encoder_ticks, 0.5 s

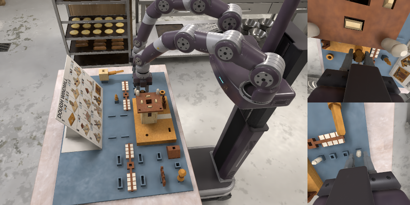R joints 23 70 18 72 17 13 -38, 502 -358 959, 16 0 -99, -1 -100 0, 30. L joints -37 73 13 52 -5 45 131, 478 -110 1014, 0 8 -100, 100 0 0, 34. Torso joints 972. Base. Camera 572 759 1914, -12 -66 -74, -99 13 5
2305,2840,2251,2866,2237,2193,1614,30,1624,2879,2201,2635,1987,2554,3541,34,972,0,0,2048

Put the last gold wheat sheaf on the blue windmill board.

2282,2667,2272,3014,2218,2196,1655,30,1637,2646,2231,2802,1984,2592,3464,25,971,0,0,2048
